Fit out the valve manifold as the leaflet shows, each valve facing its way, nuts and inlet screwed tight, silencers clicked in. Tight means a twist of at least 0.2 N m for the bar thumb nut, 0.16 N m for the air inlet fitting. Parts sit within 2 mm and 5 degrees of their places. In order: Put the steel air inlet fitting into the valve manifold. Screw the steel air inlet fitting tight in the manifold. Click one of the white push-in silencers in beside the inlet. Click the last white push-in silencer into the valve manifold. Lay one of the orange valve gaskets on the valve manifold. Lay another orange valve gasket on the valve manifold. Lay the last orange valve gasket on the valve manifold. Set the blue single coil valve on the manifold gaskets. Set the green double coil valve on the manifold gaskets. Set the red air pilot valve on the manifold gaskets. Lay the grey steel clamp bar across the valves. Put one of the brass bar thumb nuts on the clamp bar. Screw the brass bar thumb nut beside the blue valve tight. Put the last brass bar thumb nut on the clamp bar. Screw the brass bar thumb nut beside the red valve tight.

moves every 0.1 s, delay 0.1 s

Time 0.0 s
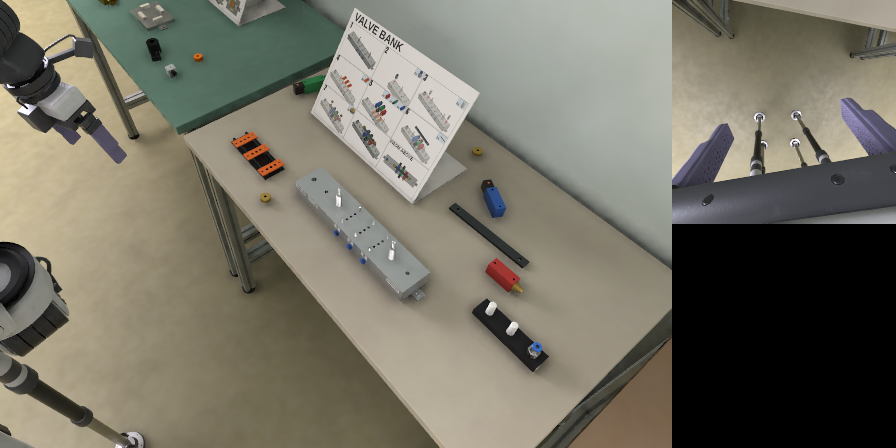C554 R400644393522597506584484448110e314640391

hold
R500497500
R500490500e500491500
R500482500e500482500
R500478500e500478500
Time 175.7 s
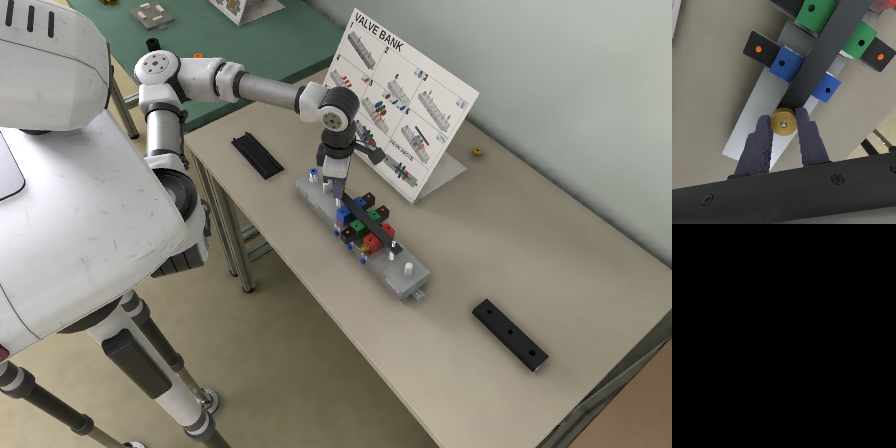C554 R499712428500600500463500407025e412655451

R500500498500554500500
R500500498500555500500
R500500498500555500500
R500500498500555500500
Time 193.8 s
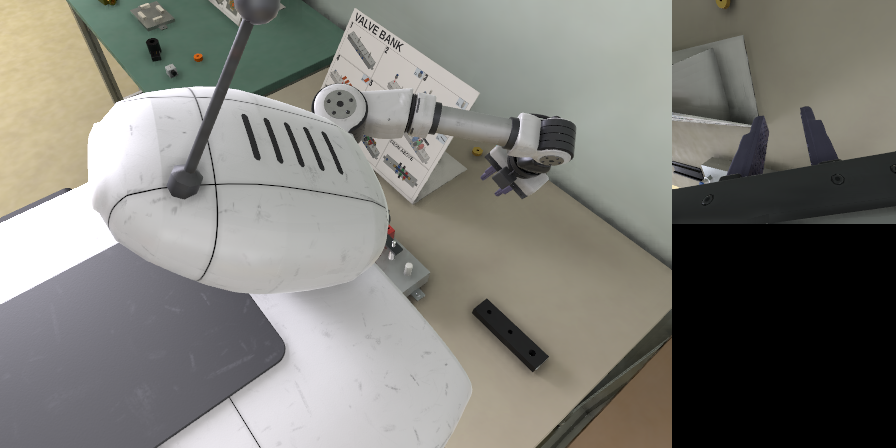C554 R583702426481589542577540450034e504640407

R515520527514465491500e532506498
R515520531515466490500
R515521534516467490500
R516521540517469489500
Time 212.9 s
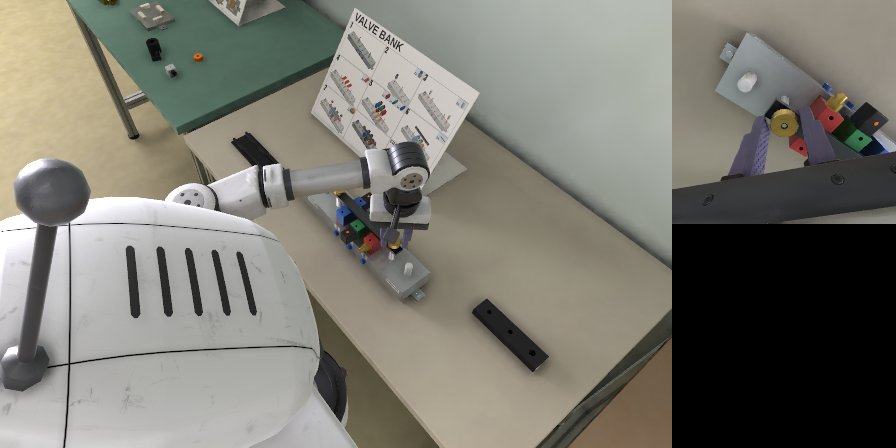C554 R529712391500600500401500486032e441660371

R500499500500445500500
R500500500500446500500e499495499
R500501500500446500500
R500500500500445500500
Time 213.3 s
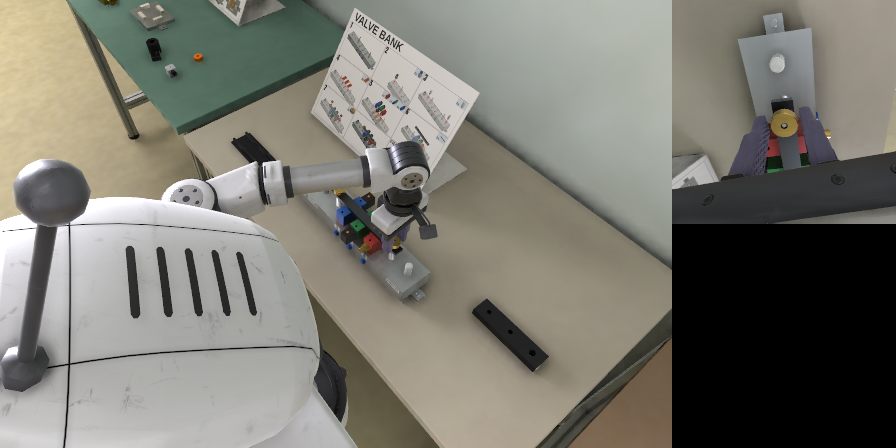C554 R529712391499600500450499413032e441657370

R500499500500445500500
R500500500500446500500
R500500500500446500500
R500500500500445500500e498493498
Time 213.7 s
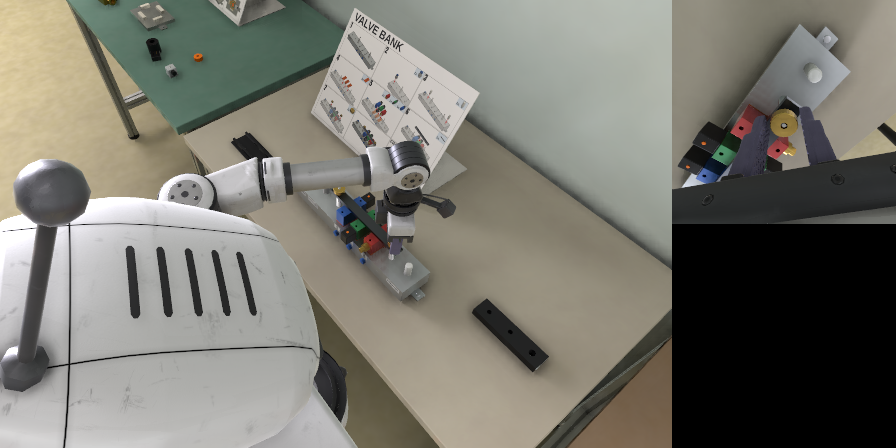C554 R529712391499600499518499402032e441653369

R500500500501445500500
R501500500501446500500
R501500500500446500500
R500500500500445500500
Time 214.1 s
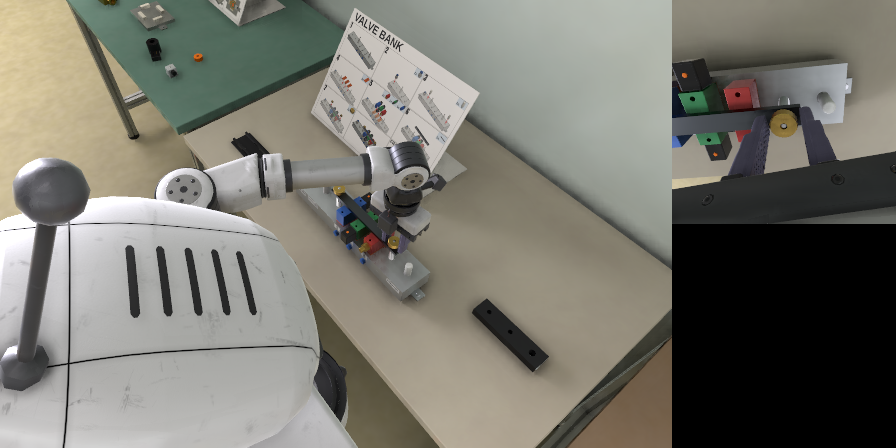C554 R529712391499600500583500445032e441649369

R500500500500445500500
R500499500500446500500
R500500500500446500500e500490497
R500500500500445500500
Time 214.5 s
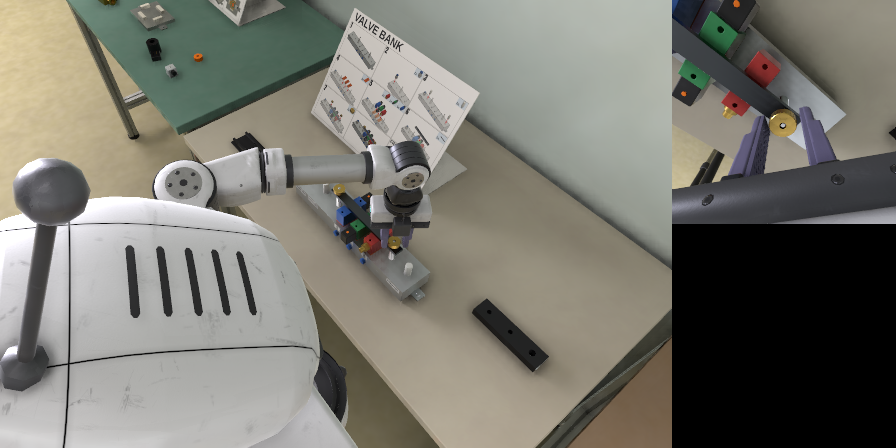C554 R529711392499600499598501522032e442643368

R500500500500445500500
R500499500500449500500
R500500500500468500500
R500500500500488500500
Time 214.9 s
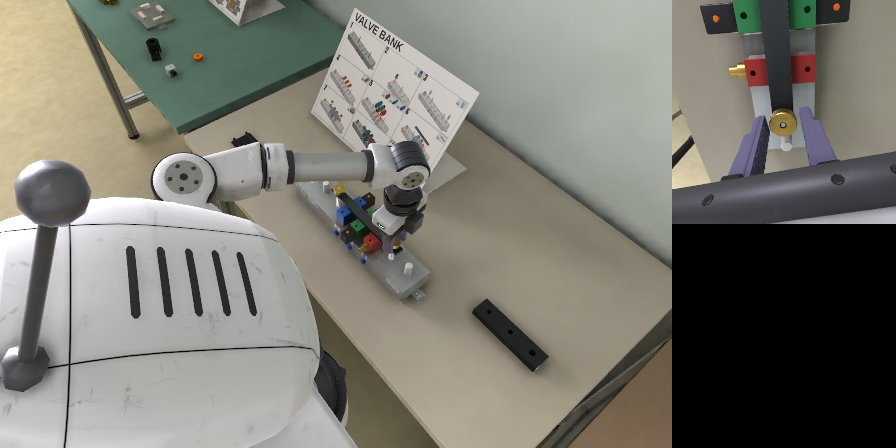C554 R529711392500600499562501578032e443638366

hold
R500500500500500500468
hold
hold
hold
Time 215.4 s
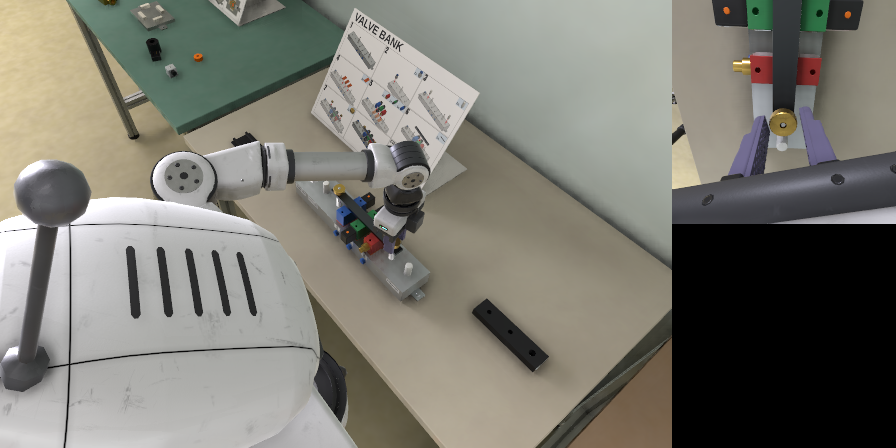C554 R529711391500600499561501579025e443638366

hold
hold
R501500501500504500500
R501500501500523500500
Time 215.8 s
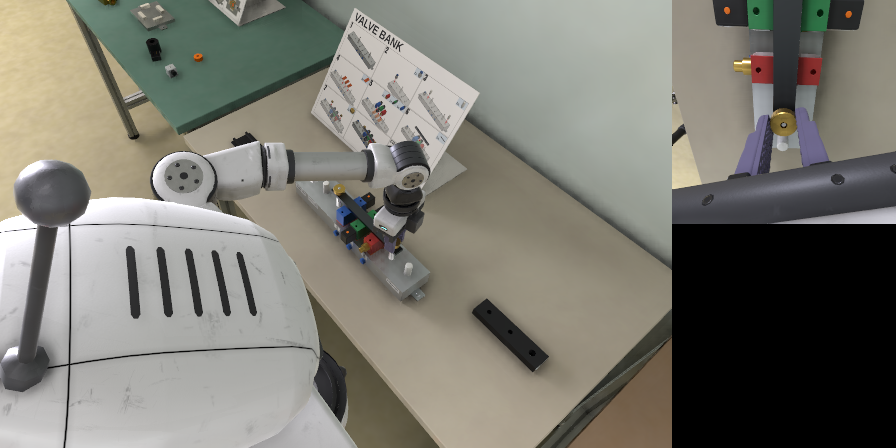C554 R529711391499600499562501578024e443638366

R500500501500543500500
R500500501500553499500
R500500501500555499500e496518504
R501500501501555499500
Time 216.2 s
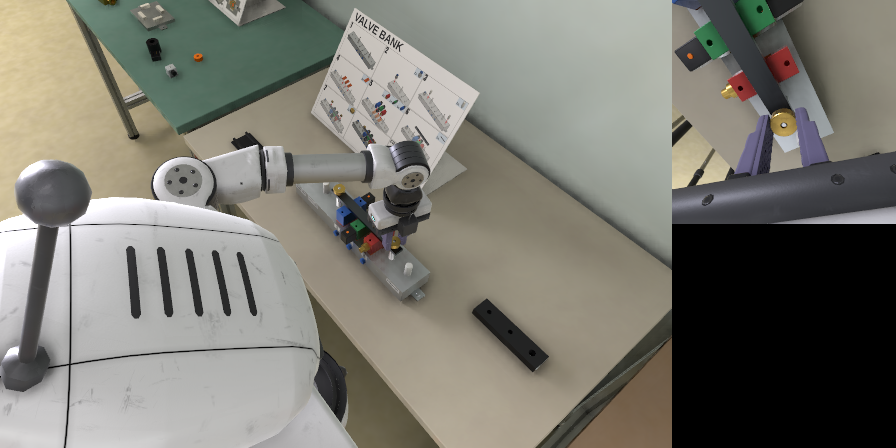C554 R528711391500600499598500519024e442644368

R501500500501555500500
R501500500500555500500
R501500500500555500500
R500500500500555499500
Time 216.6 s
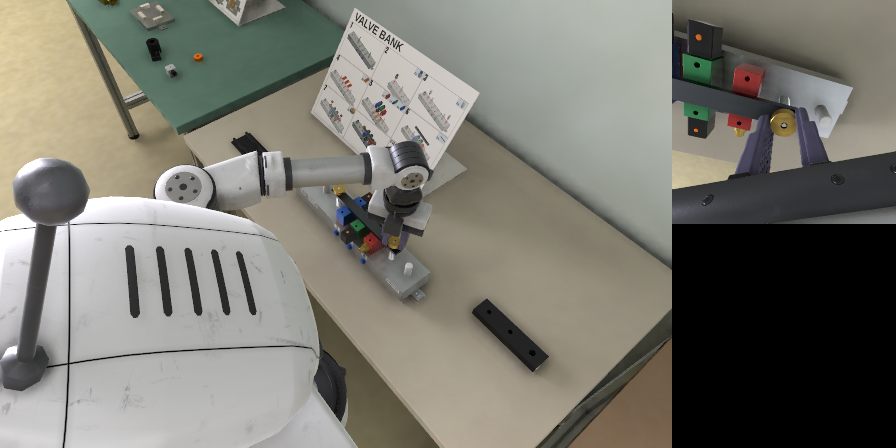C554 R529712392499600500582500442024e441649369

R500500500500555499500
R500500500500555500500
R501500500500555500500
R501500500500555500500
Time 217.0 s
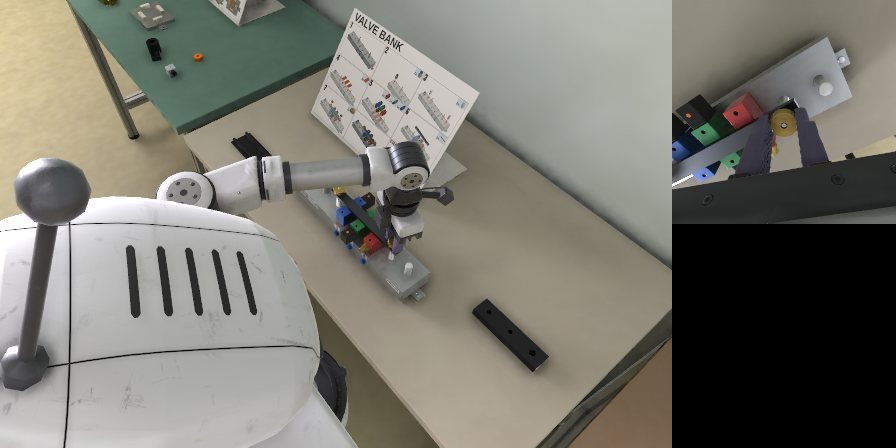C554 R529712391500600500515500401024e441653369

R500500500500555500500
R500500500500555500500
R500500500500554500500
R500500500500554500500
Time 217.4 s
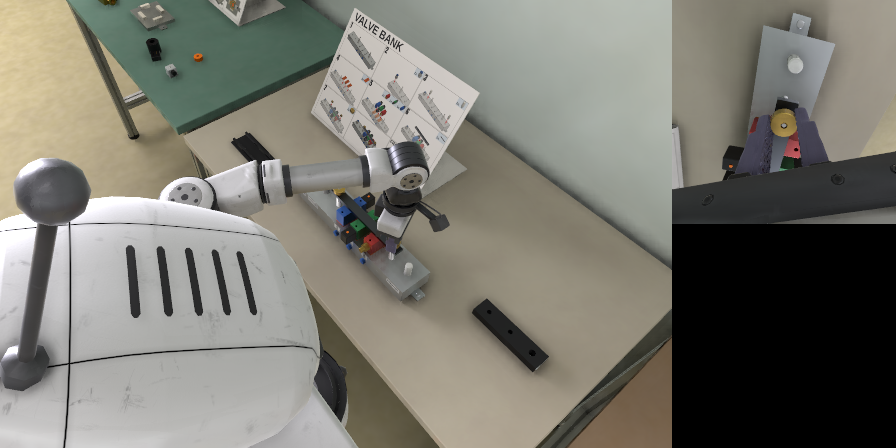C554 R529712391500600500439500421024e441657370

R500500500500555500500
R500500500500555500500
R500500500500555500500
R500500500500555500500e502512502
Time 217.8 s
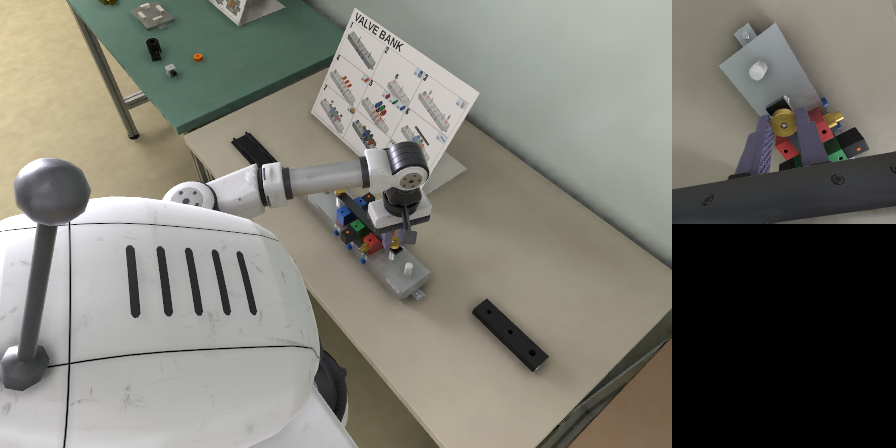C554 R529712391500600500401500490024e441660370

R500500500500555500500
R500500500500555500500
R500500500500555500500
R500500500500555500500
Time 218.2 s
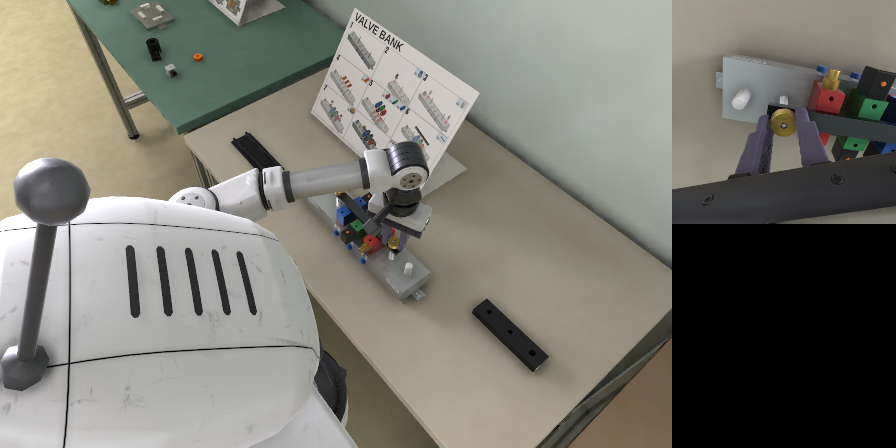C554 R529712391500600500424500565024e441664371

R500500500500551500500
R500500500500532500500
R500500500500512500500
hold
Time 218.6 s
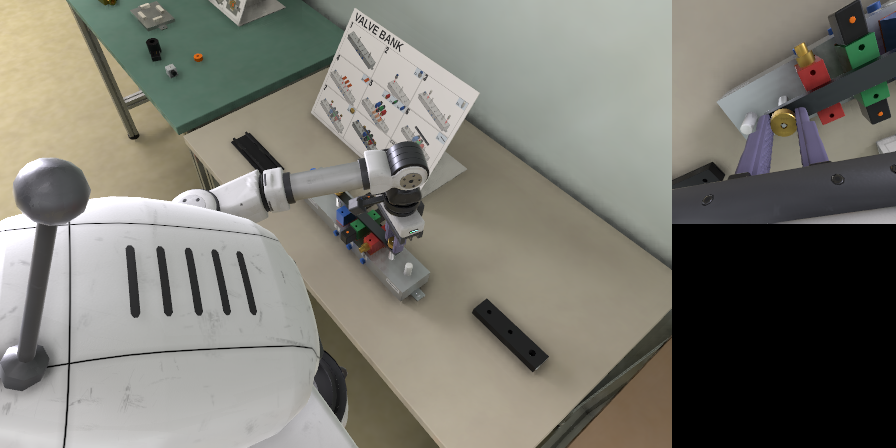C554 R529712391500600500464500593024e441665371

hold
R500500500500500500515
R500500500500500500508
hold
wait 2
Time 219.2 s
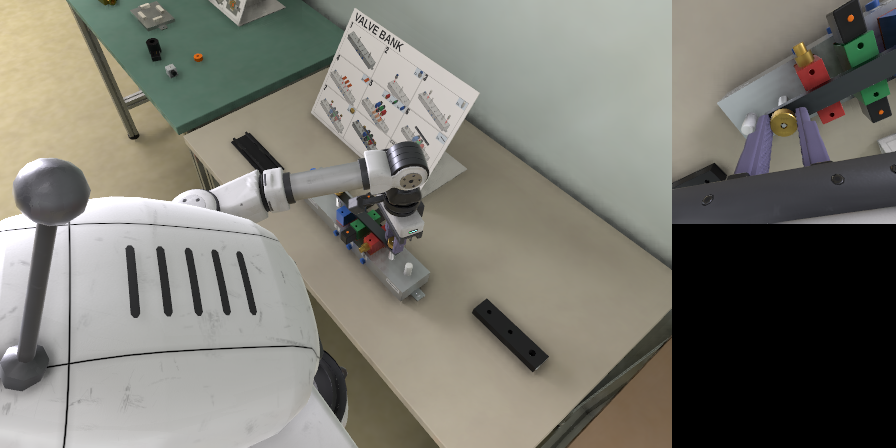C554 R529712391500600500464500593038e441665371

hold
hold
hold
hold
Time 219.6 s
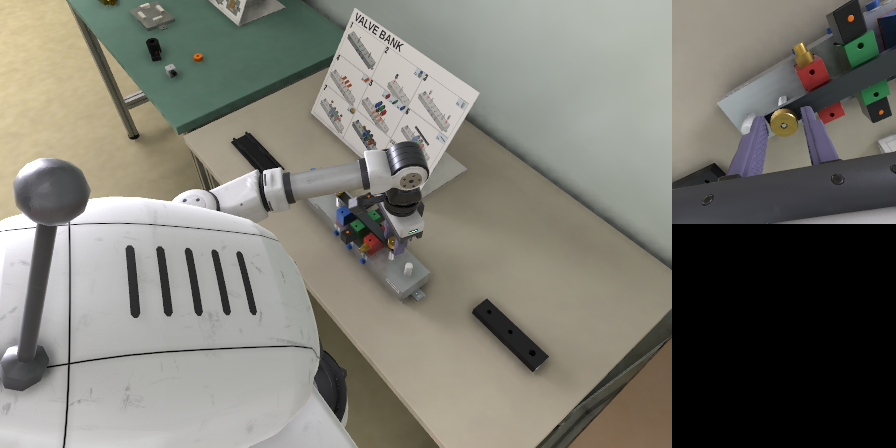C554 R529712391500600500464500593032e441665371

hold
R500500500500496500500
R500500500500477500500
R500500500500458500500
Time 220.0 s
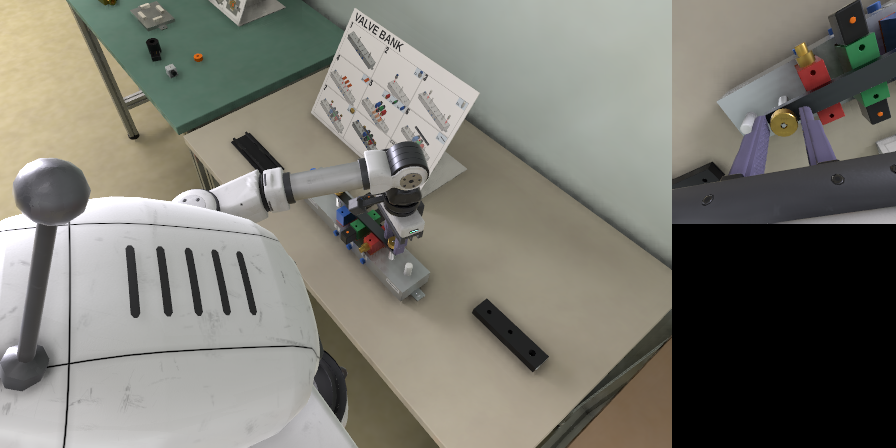C554 R529712392500600500451500587032e441665371

R500500500500448500500
R500500500500446500500
R500500500500445500500
R500500500500445500500
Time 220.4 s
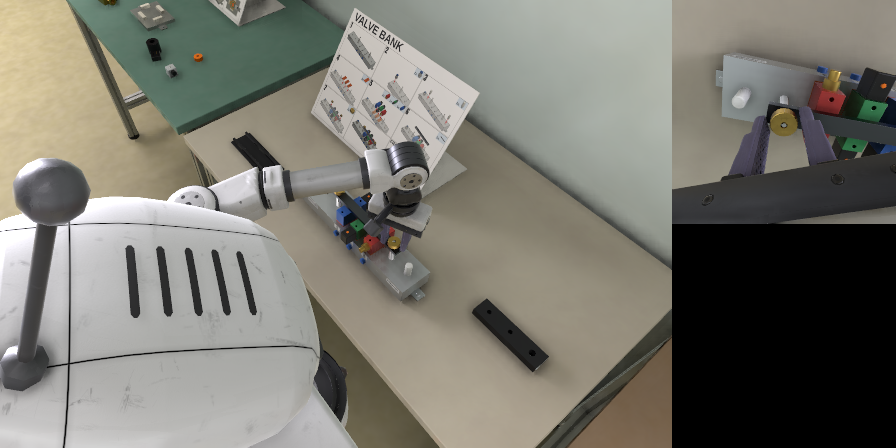C554 R529712392500600500404500527032e441662371

R500500500500445500500
R500500500500445500500e501497500
R500500500500446500500
R500500500500446500500
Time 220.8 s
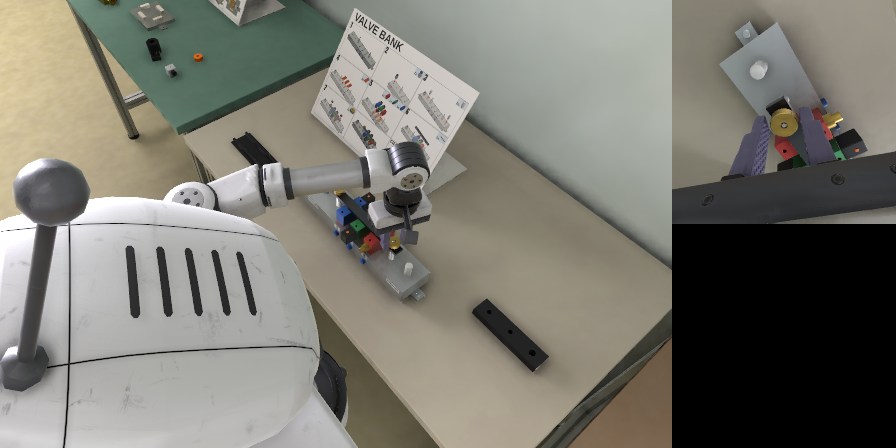C554 R529712391499600500414499450032e441660371

R500500500500445500500
R500500500500445499500
R500500500500445499500
R500500500500446500500
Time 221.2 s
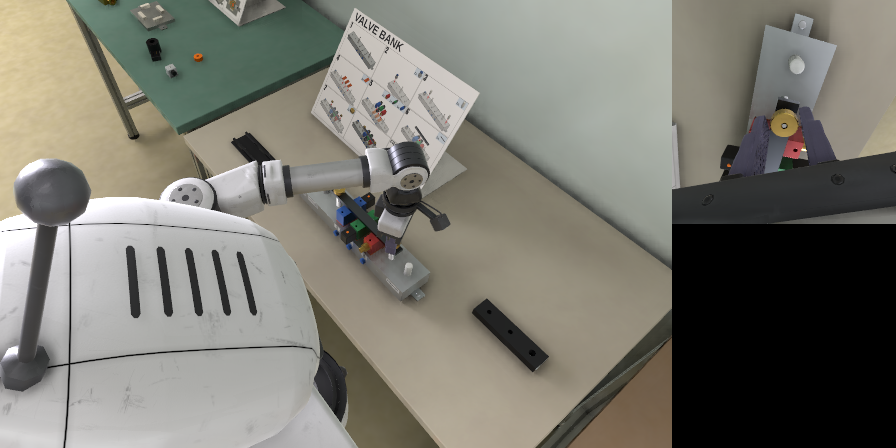C554 R529712392500600500477500403032e441656370

R500500500500446500500
R501500500500445500500
R500500500500445500500
R500500500500446500500e501493499
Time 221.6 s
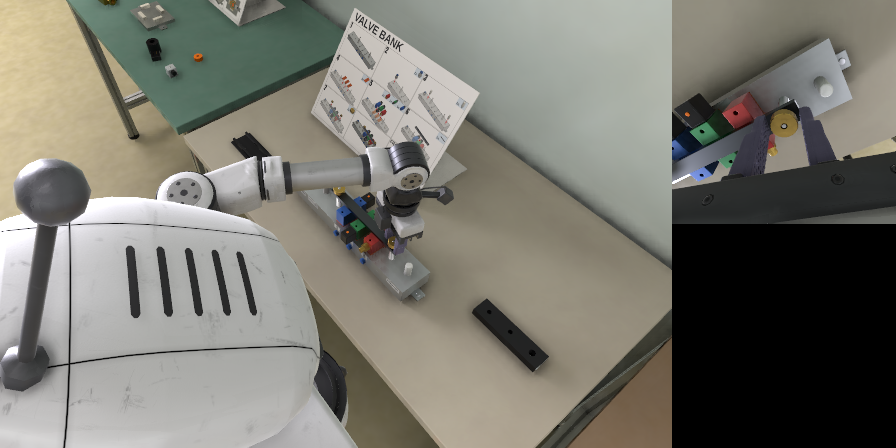C554 R529712392500600500554500416032e441651369

R500500500500446500500
R500500500500445500500
R500500500500445500500
R500500500500446500500
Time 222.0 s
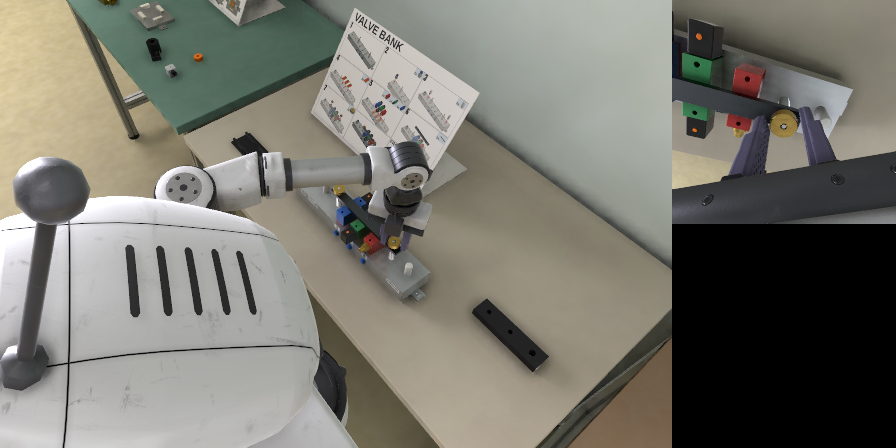C554 R529712392500600500598500481032e441647368

R500500500500446500500
R500500500500445500500
R500499500500445500500e502488497
R500499500500449500500
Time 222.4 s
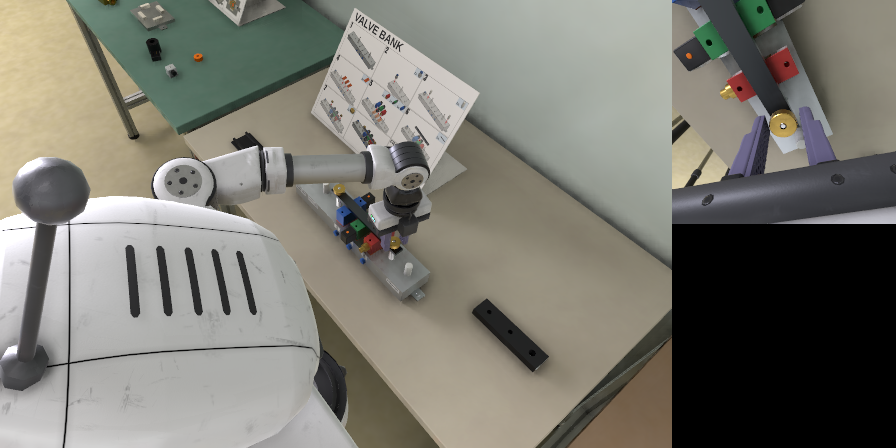C554 R529712392500600500582500557032e442641367

R500500500500468500500
R500500500500488500500
hold
R500500500500500500468
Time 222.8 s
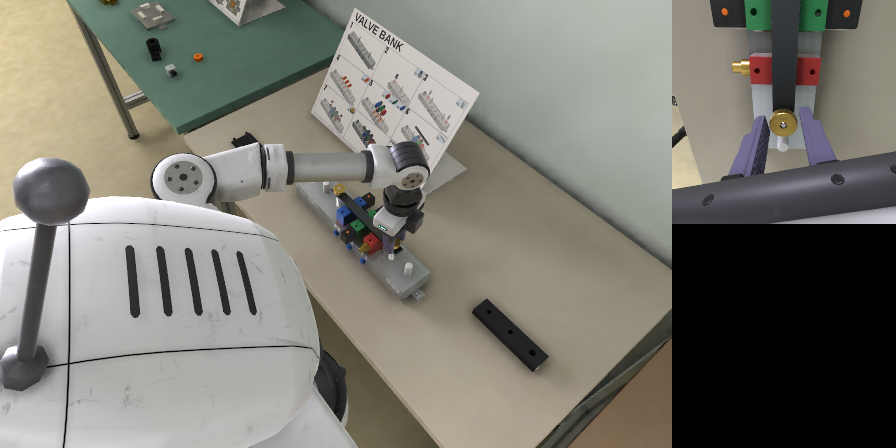C554 R529712392500600499562500579032e443639366

hold
hold
hold
hold
hold
